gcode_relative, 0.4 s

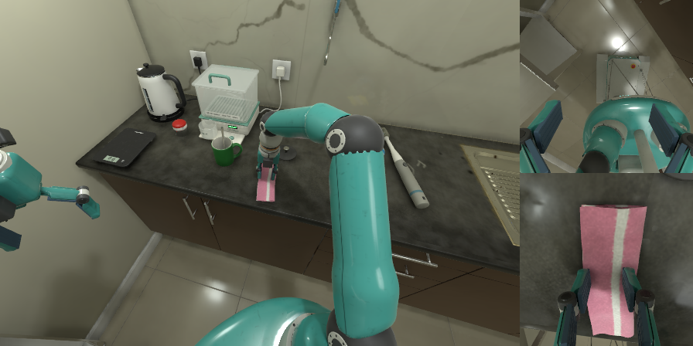R 556 -307 879, 3 4 -100, -57 -82 -5, 38. L 417 169 1167, 0 0 -100, 0 -100 0, 96. Camera 129 -38 1475, 57 -32 -76, -49 -87 0

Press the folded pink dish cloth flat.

T1 G91 G1 X3.1 Y4.2 Z1.8 A-0.1 B0.1 C0.0 S46.5
